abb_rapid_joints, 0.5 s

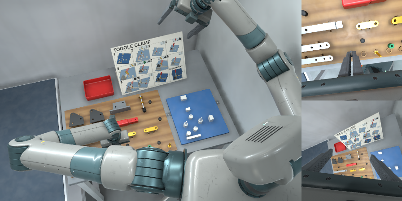R joints 84 -10 -49 69 62 -97 72, 683 221 557, 23 43 -87, -2 -89 -45, 128. L joints 8 78 -55 125 49 -62 75, 301 444 71, 0 0 -100, 38 -92 0, 6. Torso joints 929. Camera -100 211 1292, 50 8 -86, 13 -99 -1
T_ROB_R: MoveAbsJ [84.2,-9.5,-48.9,69.4,62.3,-96.8,72.0], vmax, fine, tool0;
T_ROB_R: g_MoveTo 128.0;
T_ROB_L: MoveAbsJ [8.1,78.4,-55.4,125.3,48.7,-61.9,75.2], vmax, fine, tool0;
T_ROB_L: g_MoveTo 6.5;
Set_torso [929.0];

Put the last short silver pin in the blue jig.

T_ROB_R: MoveAbsJ [84.3,-9.6,-48.9,69.3,62.3,-96.8,71.9], vmax, fine, tool0;
T_ROB_L: MoveAbsJ [20.7,64.1,-54.7,132.8,51.0,-85.7,83.4], vmax, fine, tool0;
T_ROB_L: g_MoveTo 0.4;
